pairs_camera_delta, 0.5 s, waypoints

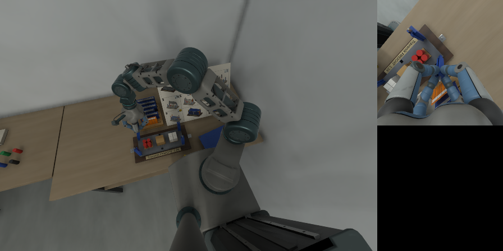R -271 12 744, -9 63 77, -29 -76 59, 9, tips 0 -14 155, 14 0 157, 0 14 157, -15 0 156. Base. Head -17 62. Camera 785, 0 -47 -88

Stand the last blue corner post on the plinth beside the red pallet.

position x=-16 y=+29 z=-7 rotation rx=+13.0 ry=+7.0 rz=-3.7 grip=-9 thumb thumb_x=+0 thumb_y=+19 thumb_z=-12 index index_x=-34 index_y=+1 index_z=-25 middle middle_x=+1 middle_y=-34 middle_z=-26 ring ring_x=+31 ring_y=+1 ring_z=-22 | base forward=+0 left=+0 turn_left=+0.0
